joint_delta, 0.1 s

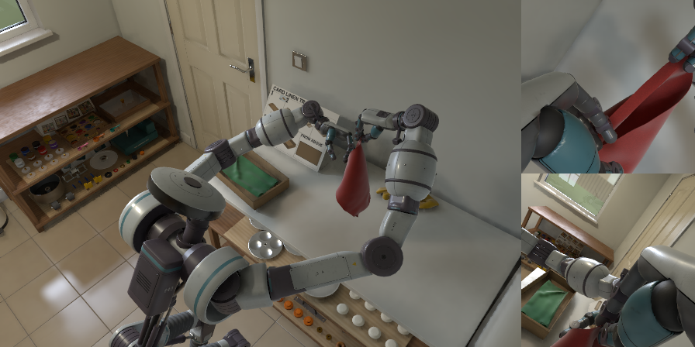R joints 135 42 -62 68 134 -89 -48, 788 -190 1279, 0 37 -93, 0 93 37, 0, tips 19 48 154, 30 64 155, 6 61 155. L joints 112 21 -55 68 131 -73 17, 792 -105 1127, -74 -59 -33, -62 79 -1, 25, tips 21 -36 153, 30 -81 154, 6 -81 154. Torso joints 307. Base. Camera -260 -816 2293, 47 53 -71, 71 -70 -6

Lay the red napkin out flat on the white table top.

Rt504520493i499487495m500494497 L499494499504495509505501t500500500m500500500 B500500500
